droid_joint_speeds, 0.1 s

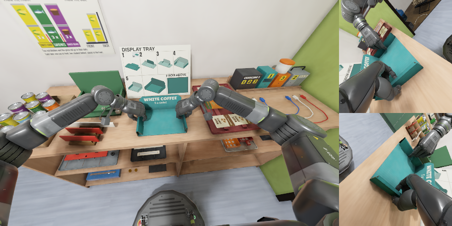R joints 70 41 -67 101 78 -69 -38, 496 -124 19, 24 -18 -95, 7 98 -16, 0, tips 14 42 122, 16 62 124, 6 45 63, -10 43 56, -22 41 51. L joints 72 44 -71 97 92 -60 -49, 497 114 22, 21 0 -98, 1 100 0, 5, tips 16 -34 123, 17 -65 125, 7 -44 66, -10 -42 58, -21 -41 53. Torso joints 258. Base. Head -5 44. Camera 108 -8 495, 67 -6 -74, -9 -100 1

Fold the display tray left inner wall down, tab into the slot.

[0.00, 0.00, 0.00, 0.00, 0.00, 0.00, 0.00, 1.00, 0.000, 0.000, 0.000, 0.000, 0.000, 0.000, 0.000, 0.000, 0.000, 0.000, 0.000, 0.000, 0.000, 0.000, 0.000, -0.21, 0.13, 0.15, 0.01, 0.24, 0.21, -0.38, 1.00, 0.000, 0.000, 0.000, 0.000, 0.000, 0.000, 0.000, 0.000, 0.000, 0.000, 0.000, 0.000, 0.000, 0.000, 0.000, 0.000, 0.000, 0.000, 0.00, 0.00, 0.00]
